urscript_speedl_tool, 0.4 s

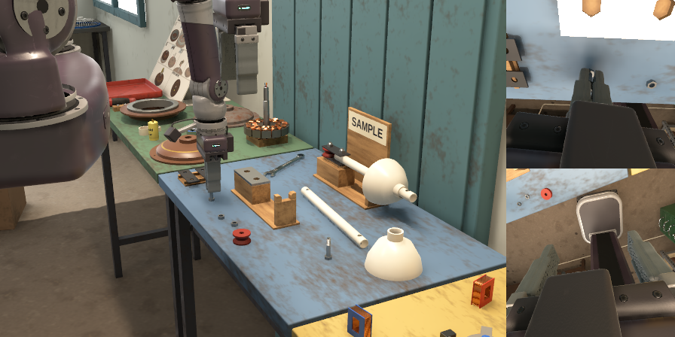R -27 199 924, 0 100 0, 27 0 -96, 94. L -99 513 1278, 0 100 0, 27 0 -96, 6. Camera 1368, -1 35 94, 100 2 0

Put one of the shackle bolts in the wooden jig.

speedl(in_tool([0.000, 0.000, 0.000, 0.00, 0.00, 0.00]), a=5) # right
rq_move(0) # right
speedl(in_tool([0.001, -0.002, -0.093, 0.00, 0.02, 0.02]), a=5) # left
rq_move(255) # left
